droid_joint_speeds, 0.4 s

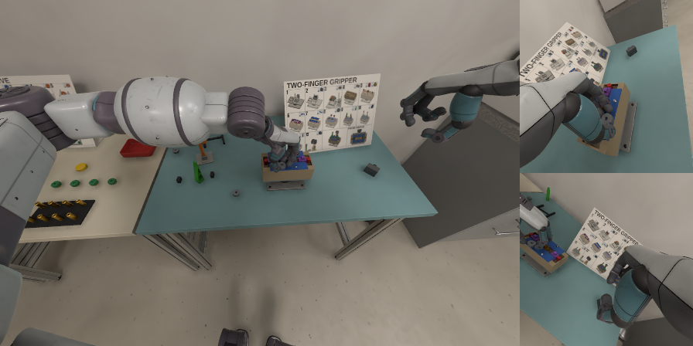R joints 124 77 -84 125 84 -67 25, 614 -297 299, 0 0 -100, 90 43 0, 13, tips 24 34 133, 26 82 135, 9 54 93. L joints 106 46 -87 127 56 -64 49, 602 14 130, -1 -1 -100, -79 62 0, 27, tips 22 -34 153, 34 -82 154, 9 -82 154. Torso joints 458. Base. Head 11 51. Camera 202 15 561, 62 12 -77, 18 -98 0

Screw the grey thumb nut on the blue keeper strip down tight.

[0.00, -0.01, 0.00, 0.01, -0.01, -0.01, 0.01, 0.88, 0.000, 0.000, 0.000, 0.000, 0.000, 0.000, 0.000, 0.000, 0.000, -0.11, -0.21, 0.08, 0.09, -0.38, -0.81, 1.06, 0.77, 0.000, 0.000, 0.000, 0.000, 0.000, 0.000, 0.000, 0.000, 0.000, 0.000, 0.000, 0.000, 0.000, 0.00, 0.00]
